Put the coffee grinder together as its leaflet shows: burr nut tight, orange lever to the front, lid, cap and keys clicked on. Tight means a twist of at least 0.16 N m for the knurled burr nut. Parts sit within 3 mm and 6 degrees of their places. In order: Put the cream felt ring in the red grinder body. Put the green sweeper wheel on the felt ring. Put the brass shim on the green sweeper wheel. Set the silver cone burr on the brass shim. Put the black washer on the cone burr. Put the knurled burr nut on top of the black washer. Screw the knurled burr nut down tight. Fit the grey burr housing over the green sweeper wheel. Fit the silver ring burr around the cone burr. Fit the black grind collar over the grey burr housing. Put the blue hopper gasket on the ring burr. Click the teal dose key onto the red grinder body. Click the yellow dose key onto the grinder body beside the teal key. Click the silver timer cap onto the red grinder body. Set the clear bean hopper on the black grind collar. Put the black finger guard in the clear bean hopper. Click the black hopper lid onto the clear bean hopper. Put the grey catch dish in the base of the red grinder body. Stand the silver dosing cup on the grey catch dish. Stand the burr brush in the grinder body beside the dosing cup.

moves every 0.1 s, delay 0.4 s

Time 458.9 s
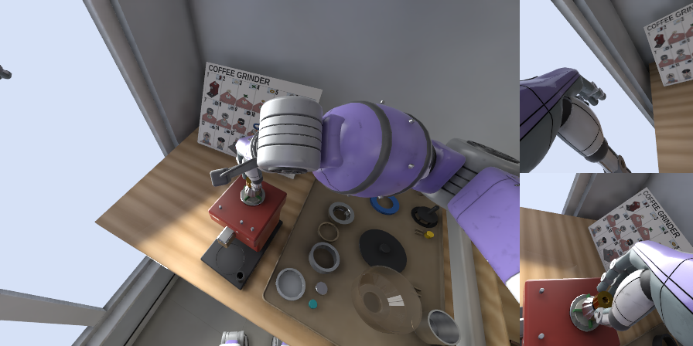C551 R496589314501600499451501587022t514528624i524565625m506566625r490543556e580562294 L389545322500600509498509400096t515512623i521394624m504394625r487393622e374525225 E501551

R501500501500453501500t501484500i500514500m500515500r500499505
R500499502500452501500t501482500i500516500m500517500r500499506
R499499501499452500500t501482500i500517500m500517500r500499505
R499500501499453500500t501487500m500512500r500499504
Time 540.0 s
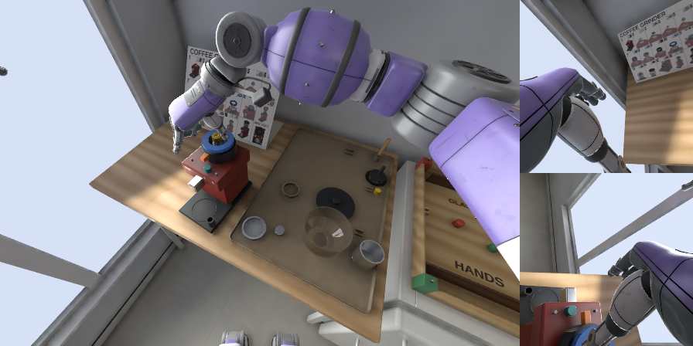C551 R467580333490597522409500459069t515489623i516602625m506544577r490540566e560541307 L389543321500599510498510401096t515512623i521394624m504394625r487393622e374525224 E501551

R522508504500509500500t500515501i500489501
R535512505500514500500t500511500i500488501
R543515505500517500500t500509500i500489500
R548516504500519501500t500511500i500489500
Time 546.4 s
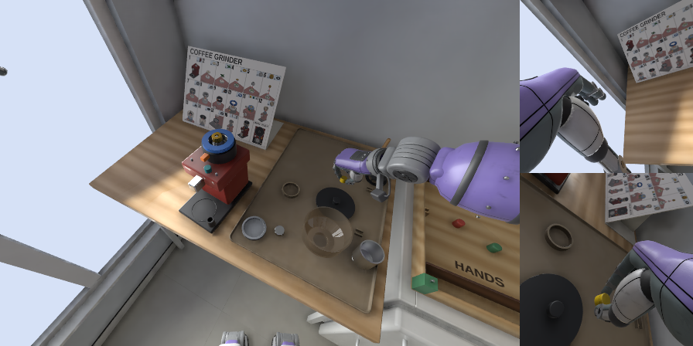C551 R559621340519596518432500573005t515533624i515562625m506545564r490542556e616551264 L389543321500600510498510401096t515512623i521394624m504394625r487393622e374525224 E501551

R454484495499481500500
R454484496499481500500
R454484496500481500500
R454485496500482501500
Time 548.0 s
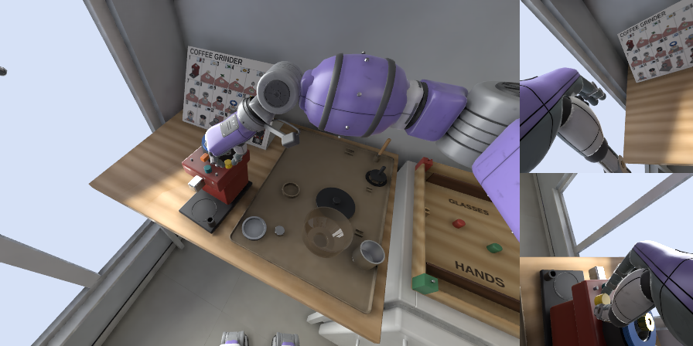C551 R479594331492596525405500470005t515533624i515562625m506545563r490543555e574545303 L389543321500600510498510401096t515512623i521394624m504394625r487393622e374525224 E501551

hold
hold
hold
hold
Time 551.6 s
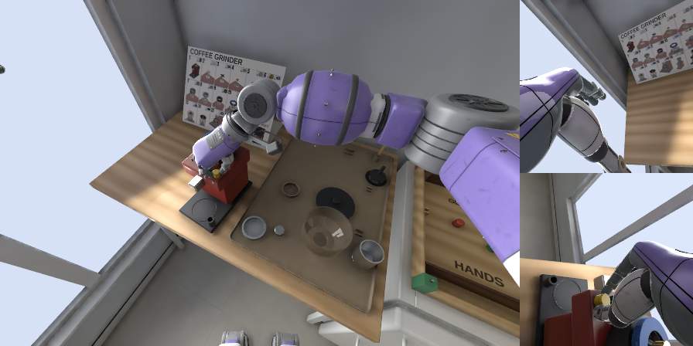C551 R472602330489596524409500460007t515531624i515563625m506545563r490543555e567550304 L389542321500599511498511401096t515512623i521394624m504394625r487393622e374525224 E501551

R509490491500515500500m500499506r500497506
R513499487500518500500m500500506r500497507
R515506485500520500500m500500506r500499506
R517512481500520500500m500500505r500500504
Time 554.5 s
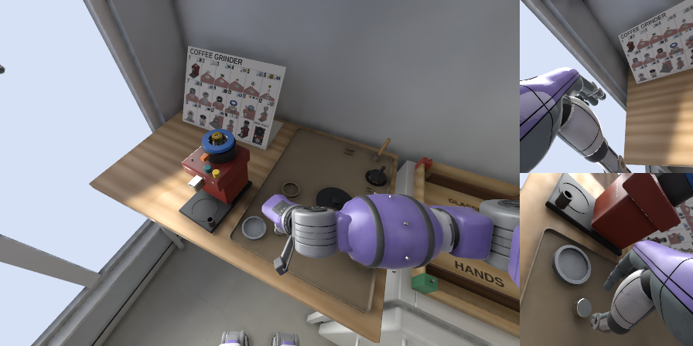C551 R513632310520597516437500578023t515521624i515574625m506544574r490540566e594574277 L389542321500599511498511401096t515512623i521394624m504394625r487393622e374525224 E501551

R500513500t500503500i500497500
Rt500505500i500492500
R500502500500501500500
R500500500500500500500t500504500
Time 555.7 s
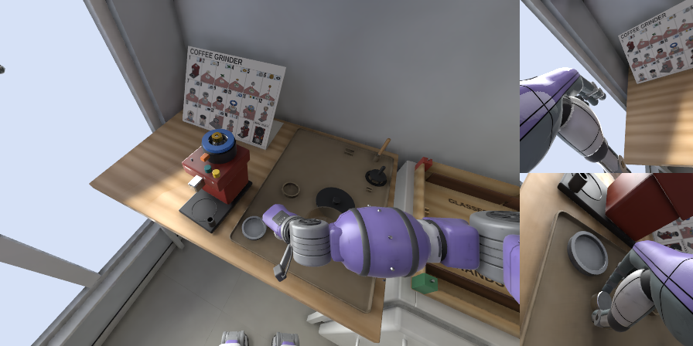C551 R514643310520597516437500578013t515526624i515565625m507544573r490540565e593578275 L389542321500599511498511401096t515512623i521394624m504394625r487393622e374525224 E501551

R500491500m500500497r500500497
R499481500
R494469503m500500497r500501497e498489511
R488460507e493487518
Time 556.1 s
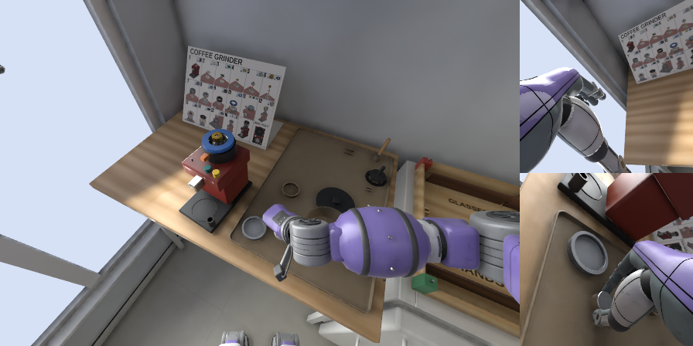C551 R514643310520597516437500578013t515526624i515564625m507544570r490540561e593578275 L389542321500599511498511401096t515512623i521394624m504394625r487393622e374525224 E501551

R481456511m500500497r500501498e486487523
R477455513e480487526
R475454512m500501498r500501499e476486527
R475453510e474484527
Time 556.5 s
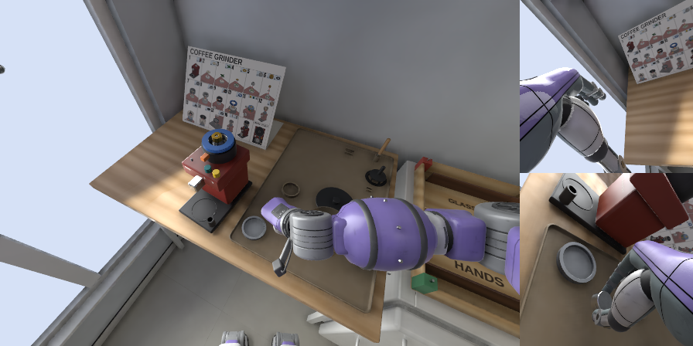C551 R512633311520597516437500578013t515526624i515565625m507544566r490541558e593575277 L389542321500599511498511401096t515512623i521394624m504394625r487393622e374525224 E501551

R475453512e472482526
R474454515e470480525
R471458516e467480523
R467460517e464479521
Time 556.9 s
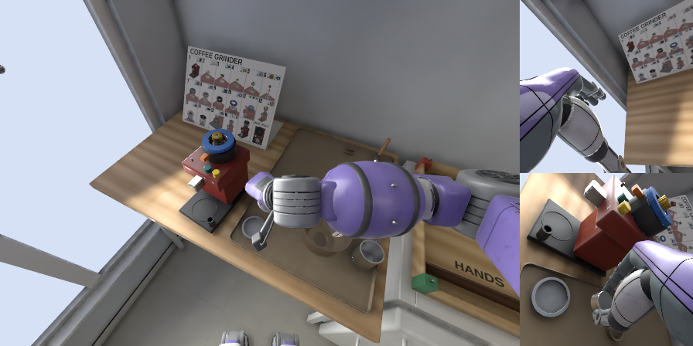C551 R501611316520597516437500578013t515526624i515565625m507545563r490542556e583568290 L389542321500599511498511401096t515512623i521394624m504394625r487393622e374525224 E501551

R465463518e462479518
R462466521e459479516
R459479523e458484512 L500501500
R456491525
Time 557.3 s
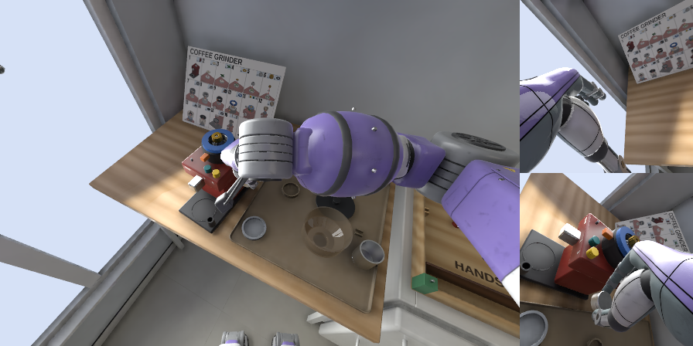C551 R490595321520597516437500578013t515526624i515565625m507545563r490542556e573561298 L389542321500599511498511401096t515512623i521394624m504394625r487393622e374525224 E501551

R453501526
R455510525e459491500
R461522522e467485500
R472531518502500501500e477490499
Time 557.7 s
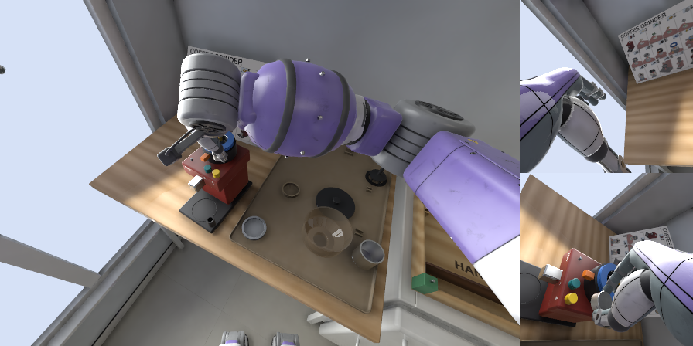C551 R474583331521597515437501578013t515526624i515565625m507545563r490542556e555553305 L389542321500599511498511401096t515512623i521394624m504394625r487393622e374525224 E501551

R486531511e488503498
R496524504e497509498
R500514500
hold
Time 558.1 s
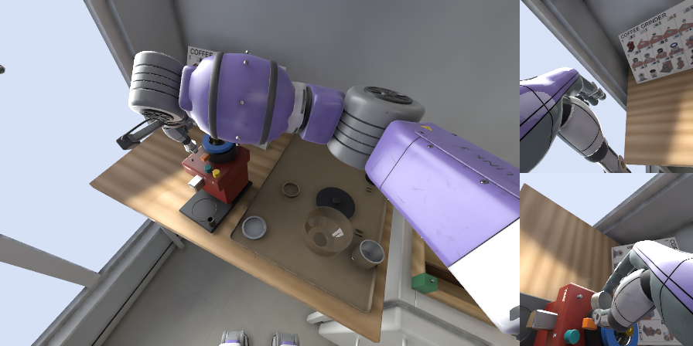C551 R456589340521597516438501578013t515526624i515565625m507545563r490542556e538548306 L389543321500599511498511401096t515512623i521394624m504394625r487393622e374525224 E501551

hold
hold
hold
hold
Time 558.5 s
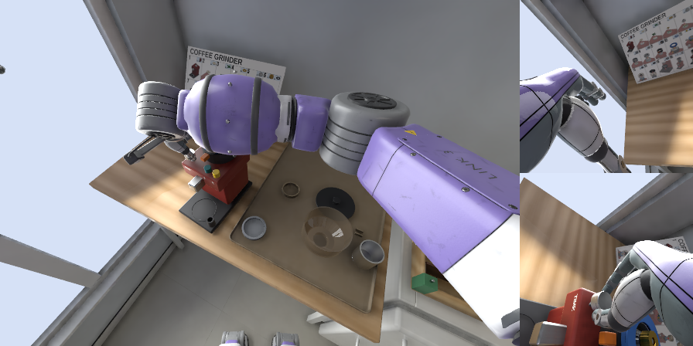C551 R453597342520597517438500578013t515526624i515565625m507545563r490542556e534550305 L389542321500599511498511401096t515512623i521394624m504394625r487393622e374525224 E501551

R500501500
R500502500
hold
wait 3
R500502500
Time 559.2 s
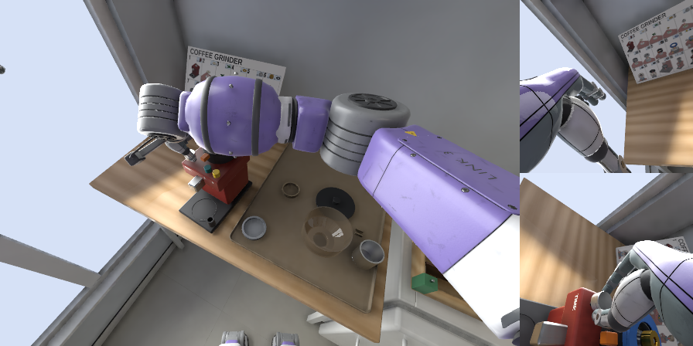C551 R454598342520597517437499578013t515526624i515565625m507545563r490542556e534550305 L389542321500599511498511401096t515512623i521394624m504394625r487393622e374525224 E501551

R500503501
R500504501
R500504500
R500505500
R500505500
R500504500
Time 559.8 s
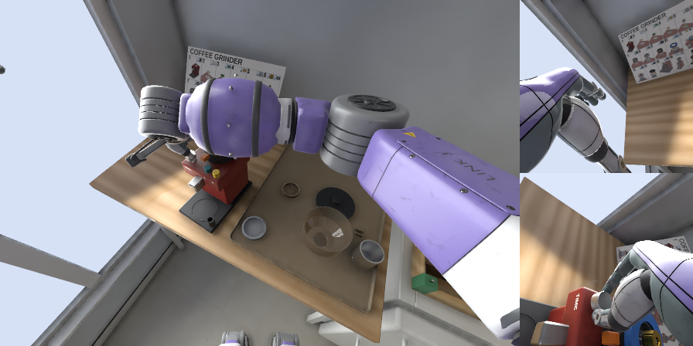C551 R454599342520597517438499578013t515526624i515565625m507545563r490542556e534551305 L389542321500599511498511401096t515512623i521394624m504394625r487393622e374525224 E501551

R499504500
R499505499
R500504499
hold
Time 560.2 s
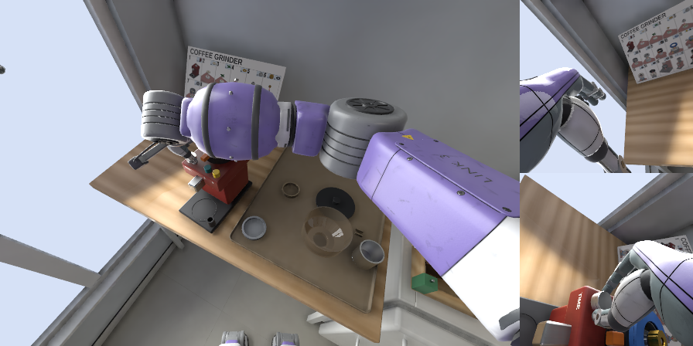C551 R454601342520597517438499578013t515526624i515565625m507545563r490542556e534552304 L389542321500599511498511401096t515512623i521394624m504394625r487393622e374525224 E501551

hold
hold
R500500500 L500498499
hold
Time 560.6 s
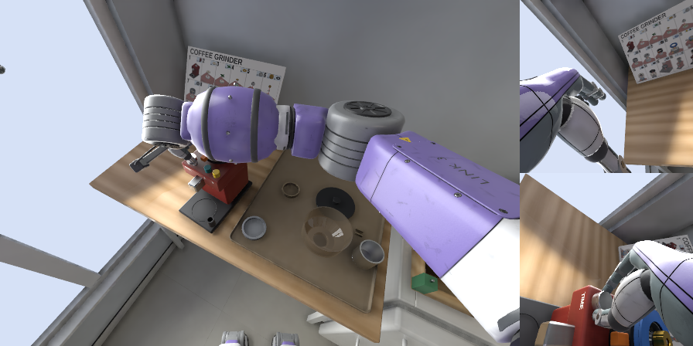C551 R453602342520597517437499578013t515527624i515565625m507545563r490542556e534553304 L389542321500599511498511401096t515512623i521394624m504394625r487393622e374525224 E501551

hold
hold
Rt501505499i501495499r500501500
R500501500t500501500i500499500r500501500
Rt500499500i500501500r500499500
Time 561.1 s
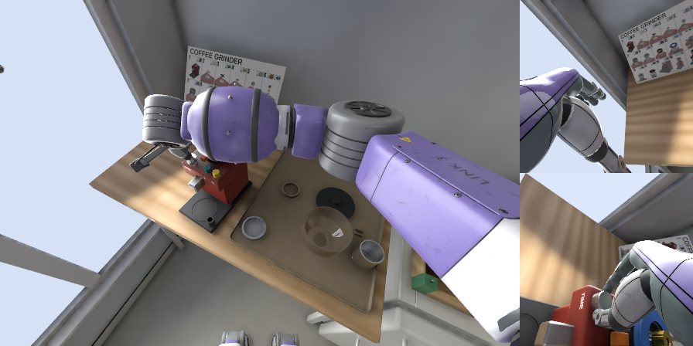C551 R453602342520597517438499578013t515527624i515565625m507545563r490543556e534553304 L389542321500599511498511401096t515512623i521394624m504394625r487393622e374525224 E501551

Rt500498500i500501500r500499500
Rt500498500i500502500
R500500500t500497500i500503500
R500492500t500496500i500504500
R500482500i500504500
R500474500t501500500i500503500m500499504r500499504
R499473500t501501500m500500506r500499505
R499482500m500500506r500499505
Rm499500506r500499506
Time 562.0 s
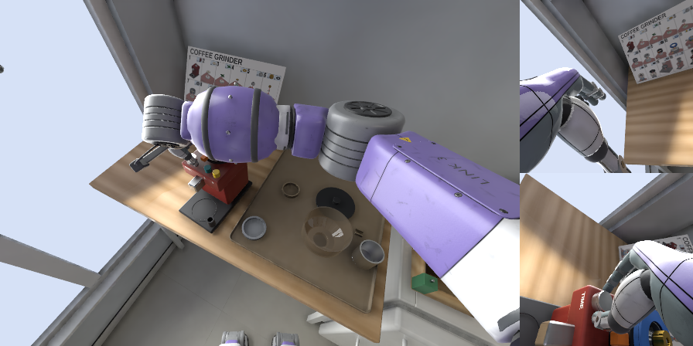C551 R453600342520597517438499578020t514522624i515569625m507545563r490542556e534551305 L390542321500599511498511401096t515512623i521394624m504394625r487393622e374525224 E501551

Rt500499500m499499505
hold
Rm500500501r500500501
Rt500493502i500509500m500501505r500500502
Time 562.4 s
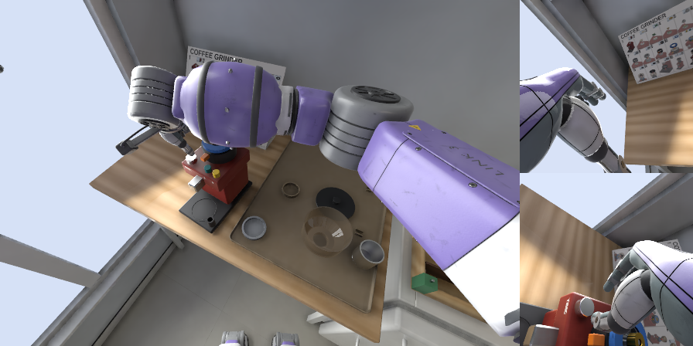C551 R453591342520597517437499578020t515522624i515572625m507545569r490541561e534548305 L389542321500599511498511401096t515512623i521394624m504394625r487393622e374525224 E501551

Rt499475501i500529497m499512524r499500513
Rt499458494i503545489m498545541r497525542
Rt500455485i504541486m498577530r497569544
Rt499467483i503528485m499574508r498586522
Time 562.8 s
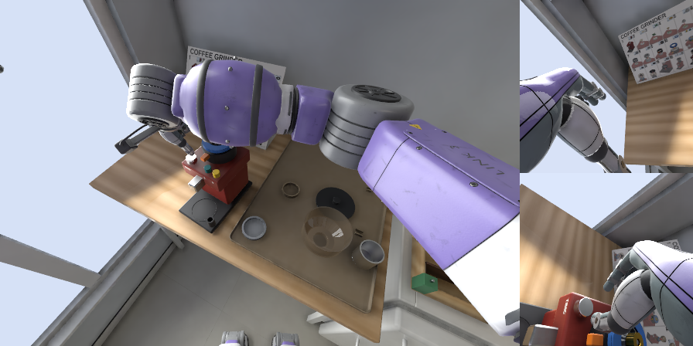C551 R453591342520597517438499578021t515521624i515572625m506544573r490540566e534547305 L389542321500599511498511401096t515512623i521394624m504394625r487393622e374525224 E501551

Rt498483487i504514491r500558499
Rt501493493i503507495r501523493
Rr500511494
R502500499t502503503i500497503m500497503r500502501
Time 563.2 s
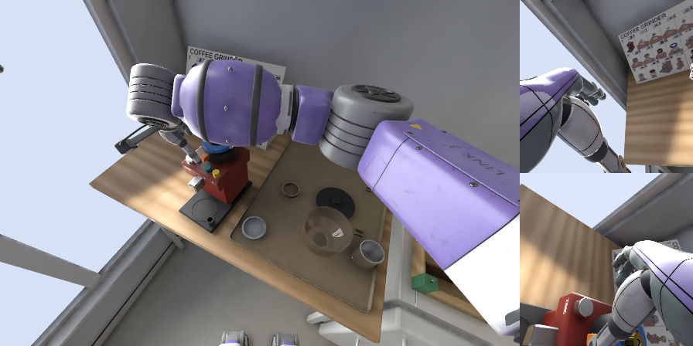C551 R453591342520597517437499578096t514475617i518620614m504603617r487584616e534548305 L389542321500599511498511401096t515512623i521394624m504394625r487393622e374525224 E501551

R511499494499499500500t501504504i500494505m500495504r500498503
R523497489499497501500t500505504i500494505m500495504
R536494483498495502500t500505503i500494504m500495504r500496503e544499504
R544491480497494502500t500504503m500496504
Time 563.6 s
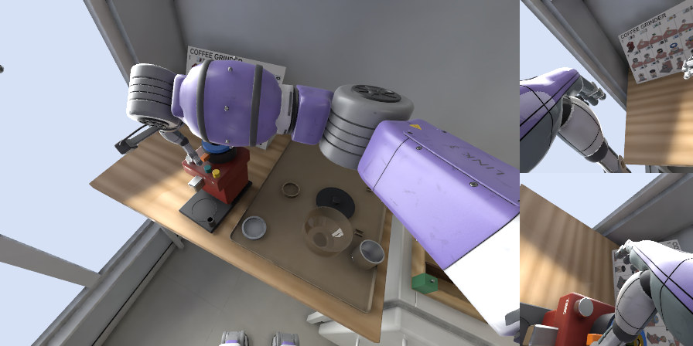C551 R453591342520597517437499578096t515464607i521630607m504630608r487628607e534548305 L389542321500599511498511401096t515512623i521394624m504394625r487393622e374525224 E501551

R547488479497493502500
R547488478497493502500i500501500m500499500
R548490478497493502500t500503501i500497502m500497500
R548494478496493502500t500499499i500500501m500499500e556497483
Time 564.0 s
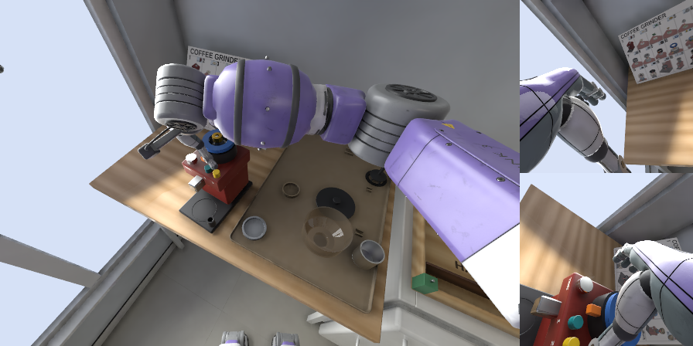C551 R464589337517597516433499575096t515470612i521622613m504624614r487623611e545548306 L390542321500599511498511401096t515512623i521394624m504394625r487393622e374525224 E501551

R549499477496492502500t500503501i500497502m500499501e557498478
R548503478496492502500t500499499i500501499m500501500e555500473
R548509480496492502500e554502467
R548512482496492502500t500499499
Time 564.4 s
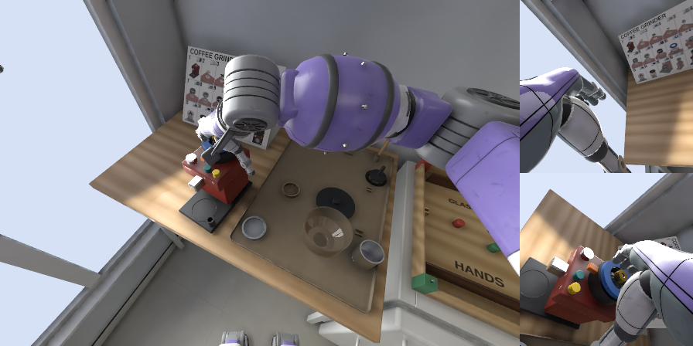C551 R487585326511598514425499566096t516473614i521620615m504620615r487622612e575548302 L389542321500599511498511401096t515512623i521394624m504394625r487393622e374525224 E501551

R548515482496492502500
R546519482496493502500
R543523481496493501500
R540526481496493501500
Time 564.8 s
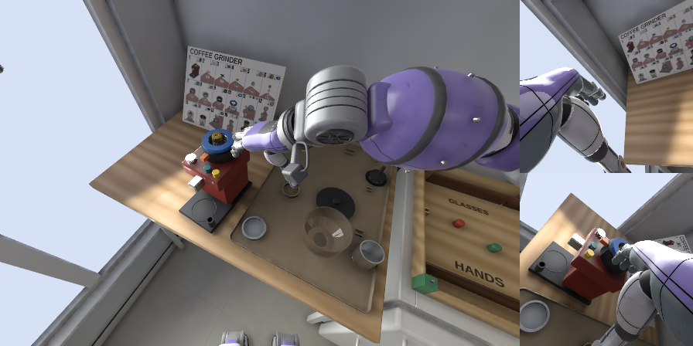C551 R507588317506599511418499557096t514473614i521621614m504621616r487622612e598548288 L389542321500599511498511401096t515512623i521394624m504394625r487393622e374525224 E501551

R540528482496493501500
R539528483496493502500
R535529485496493502500
R530530487497493501500
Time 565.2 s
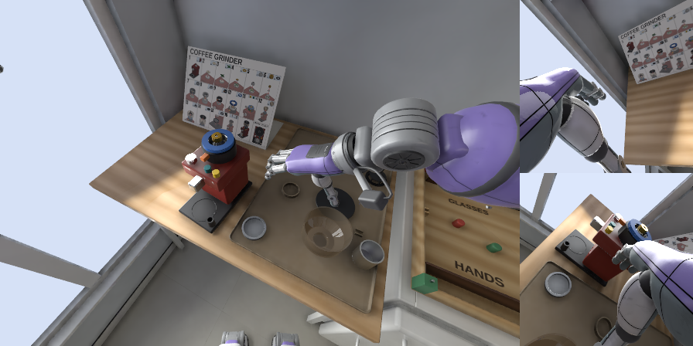C551 R523596310503600507412500548096t513473614i521621614m504621616r487622612e612548273 L389542321500599511498511401096t515512623i521394624m504394625r487393622e374525224 E501551

R518527492498496500500
R507521496499498500500
R501512499
hold
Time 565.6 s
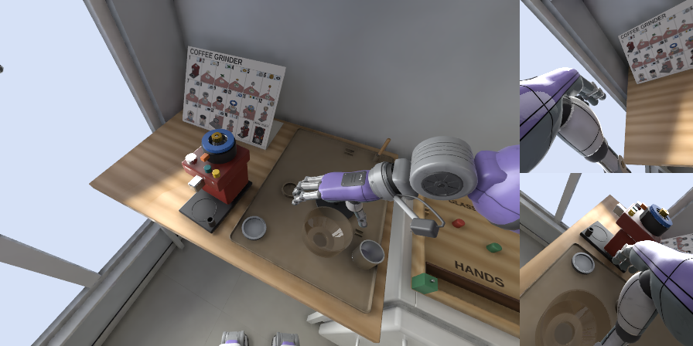C551 R539608303500600502408499539096t513473614i521621614m504621616r487622612e621545255 L389542321500599511498511401096t515512623i521394624m504394625r487393622e374525224 E501551

hold
hold
hold
hold
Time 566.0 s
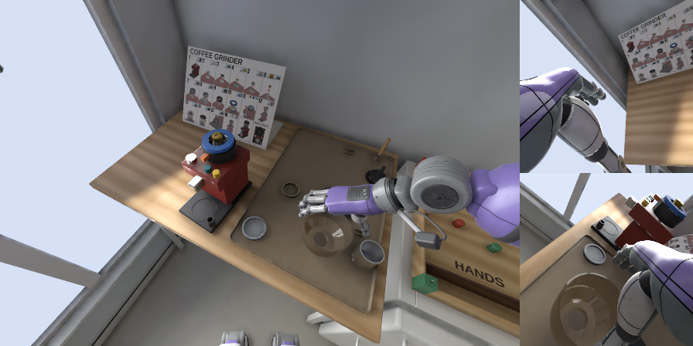C551 R542615301500600500407500536096t513473614i521621614m504621616r487622612e622546251 L389542321500599511498511401096t515512623i521394624m504394625r487393622e374525224 E501551

R499499500
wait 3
R499507500
R499515501
R499519501
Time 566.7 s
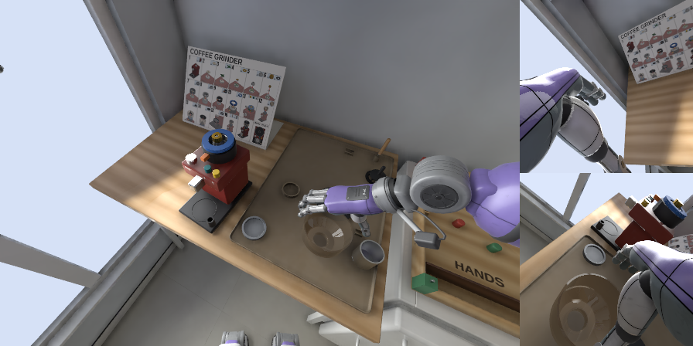C551 R542615301500600500407500536096t513473614i521621614m504621616r487622612e622546252 L390542321500599511498511401096t515512623i521394624m504394625r487393622e374525224 E501551

R499520501
R498517500
R499512500t502502502i500498502m500498502r500497502
R500506500t502508505i500493506m500492506r500492506
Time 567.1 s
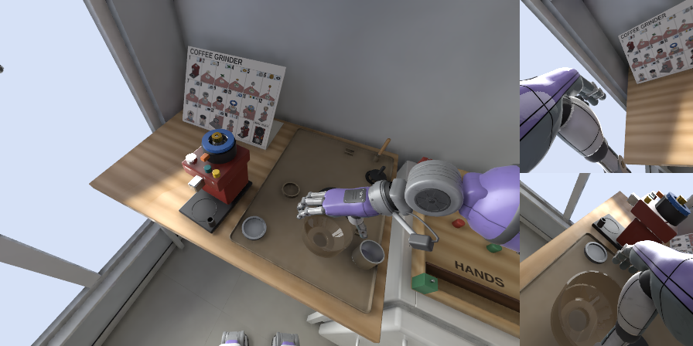C551 R542619302500600500407500536096t513473614i521621614m504621616r487622612e621548252 L390542321500599511498511401096t515512623i521394624m504394625r487393622e374525224 E501551

R500502500500501500500t501511507i500488508m500488508r500488508
R500500500500500500500i500487508m500488507r500488507
Rt500500499i500496501m500501499r500495503
R501501500t501506501i500495501m500502497
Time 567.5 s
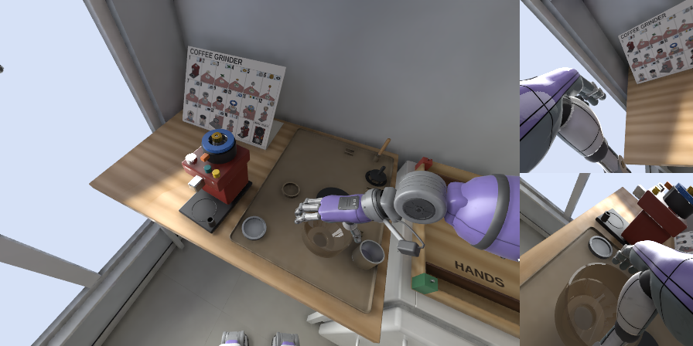C551 R541625302500600500407500536096t515476616i521619617m504619618r487619614e620551254 L390542321500599511498511401096t515512623i521394624m504394625r487393622e374525224 E501551

Rt500513504i500493502m500501498
Rt500513504i499493502m500497500 L500500500
Rt500512504i499489504m500495502r500498501
Rt500512503i499487505m500493502r500496501
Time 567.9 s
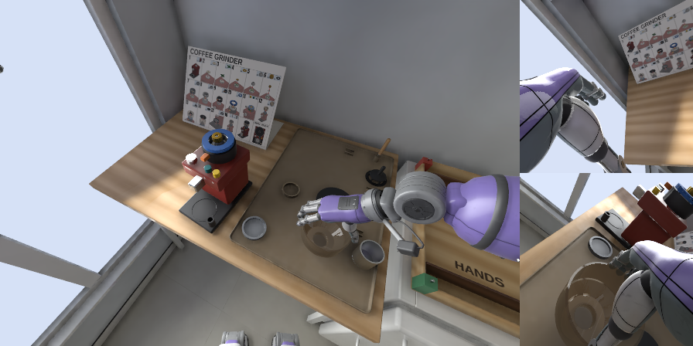C551 R541625302500600500407500536096t515478618i521613621m504613622r487609621e620551254 L389542321500599511498511401096t515512623i521394624m504394625r487393622e374525224 E501551

Rr500495501
R500499500t499512503m501495502
R501491500t498512503r501497501
R499480501500501499500e502489501
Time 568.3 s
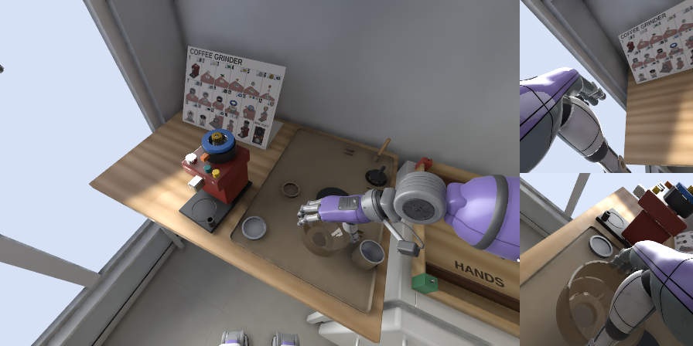C551 R541625302500600500407500536096t515483620i521613620m504613621r487610621e620551254 L389542321500599511498511401096t515512623i521394624m504394625r487393622e374525224 E501551

R491468505500504500500
R482460511500506500500
R474456516500507500500
R469455519500507500500
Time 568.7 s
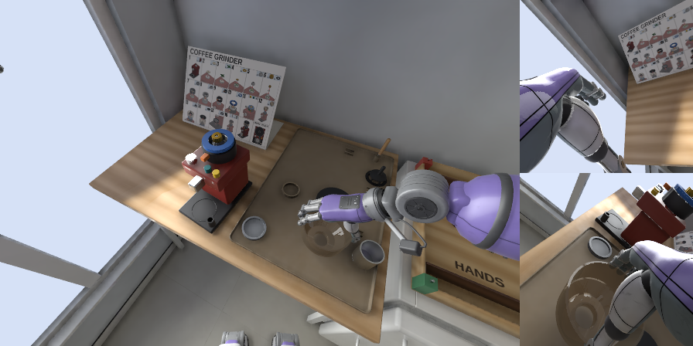C551 R541621302500600500407500537096t516483620i521613620m504612622r487609621e621549254 L389542321500599511498511401096t515512623i521394624m504394625r487393622e374525224 E501551

R467457520500508500500t497511502r501496501
R466459521500508500500
R465460522500507500500
R466460524500507501500
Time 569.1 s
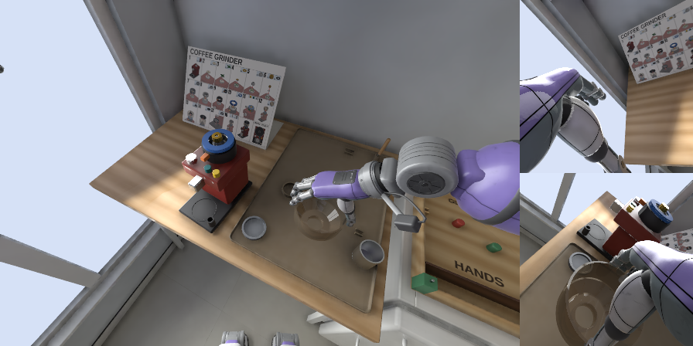C551 R531604308500600500411500546096t516483620i521613620m504613622r487609621e618547262 L389542321500599511498511401096t515512623i521394624m504394625r487393622e374525224 E501551

R465460525500508501500e468486540
R464461526500509500500e465482539
R462464526501508500500e461482537
R462469527501507500500
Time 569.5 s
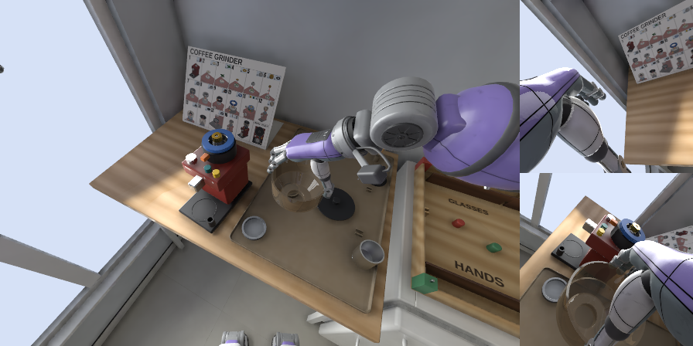C551 R517586317500600500417500555096t515484620i522614620m504613622r488609621e607546279 L389542321500599511498511401096t515512623i521394624m504394625r487393622e374525224 E501551

R459474529501507500500
R457480530501507501500
R455486533501508501500
R456491535501508500500t497510502r501495502
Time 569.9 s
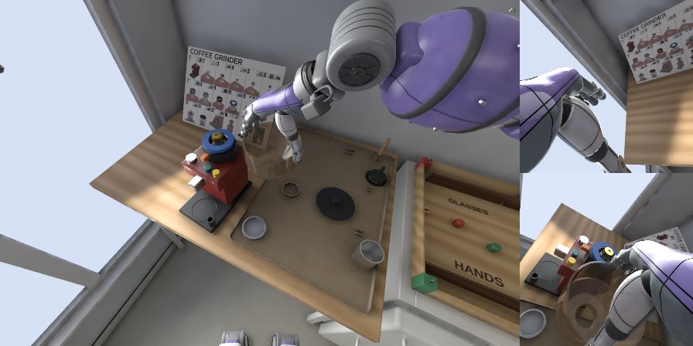C551 R503573327500600500423500564096t515484620i522614620m504613622r488609621e596540291 L389542321500599511498511401096t515512623i521394624m504394625r487393622e374525224 E501551

R457495533501507500500
R461500528501507500500e455493509
R475509517501505500500t497509502r501493502e473498504
R490515507
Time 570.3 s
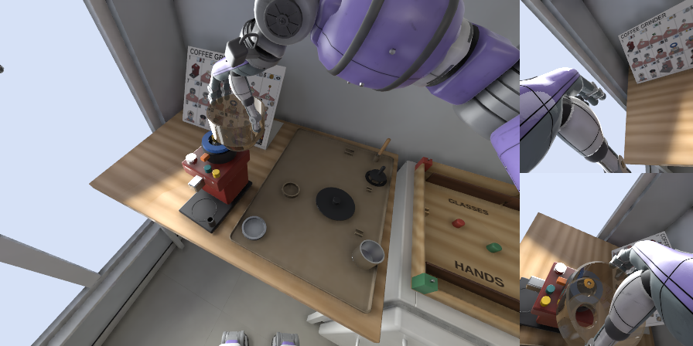C551 R482565342500600500432500573096t515484620i522614620m504613622r487609621e570534305 L389542321500599511498511401096t515512623i521394624m504394625r487393622e374525224 E501551

R499514502501501501500
hold
R501501500
hold
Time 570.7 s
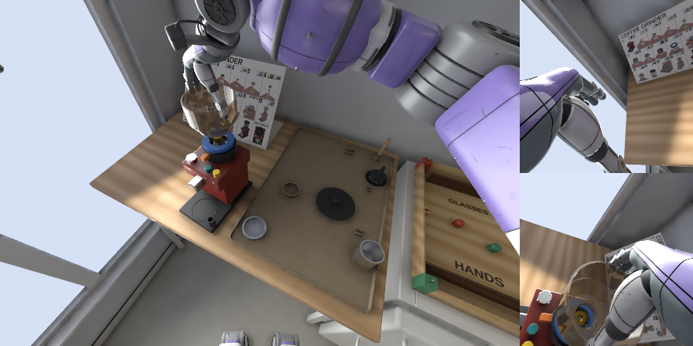C551 R471566350501600500437501578096t515483620i522613620m504613622r488609621e557532308 L389542321500599511498511401096t515512623i521394624m504394625r487393622e374525224 E501551

hold
hold
hold
hold
